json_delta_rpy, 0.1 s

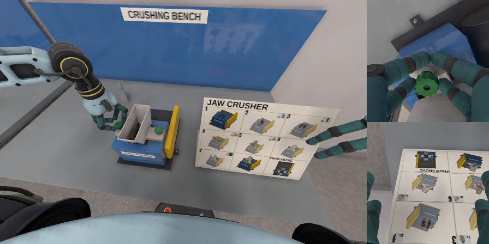R 284 -368 271, 0 0 -100, 0 100 0, 112, tips 19 -66 131, 19 66 131, -19 66 131, -19 -66 131. L 375 279 185, 0 0 -100, 85 -52 0, 0, tips 19 10 127, 19 -5 125, -19 -21 131, -19 19 130. Camera 126 7 541, 60 5 -79, 9 -100 0

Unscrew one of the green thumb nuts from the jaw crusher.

{"left": {"position": {"x": -2.6, "y": 0.4, "z": -0.1}, "rotation": {"roll": 0.0, "pitch": 0.0, "yaw": 7.8}}}
